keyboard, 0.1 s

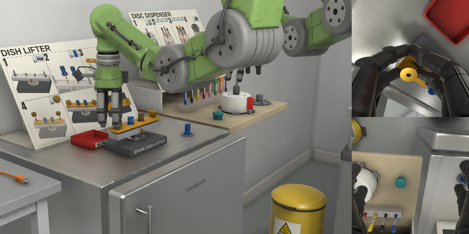R 215 250 1422, 0 100 0, -53 0 -85, 126, tips 18 -74 147, 18 74 147, -18 74 147, -18 -74 147. L -168 332 1153, 0 100 0, 0 0 100, 0, tips 19 3 146, 18 -7 146, -18 -20 146, -18 16 146. Base. Camera 422, 0 27 96, 100 -1 0

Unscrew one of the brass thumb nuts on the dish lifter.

L> d1 s3 q9
